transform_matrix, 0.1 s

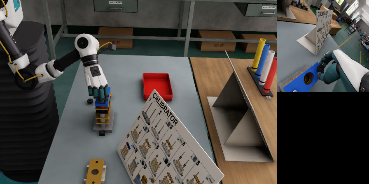R 445 -393 969, 0 0 -100, 36 -93 0, 23, tips 15 24 124, 24 64 126, 6 61 126, -10 41 66, -21 39 60. Base. Camera 498 -1347 1683, 8 81 -58, 100 -8 3
matrix: 0.931 0.364 -0.003 0.445 0.364 -0.931 -0.004 -0.393 -0.005 0.002 -1.000 0.969; gripper: 0.023; thumb: 0.015 0.024 0.124; index: 0.024 0.064 0.126; middle: 0.006 0.061 0.126; ring: -0.010 0.041 0.066; little: -0.021 0.039 0.060
base: 0.000 0.000 0.000

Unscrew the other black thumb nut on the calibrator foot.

matrix: 0.852 0.523 0.001 0.445 0.523 -0.852 0.005 -0.393 0.003 -0.003 -1.000 0.969; gripper: 0.005; thumb: 0.017 0.046 0.118; index: 0.022 0.049 0.122; middle: 0.006 0.053 0.121; ring: -0.010 0.041 0.063; little: -0.021 0.039 0.058
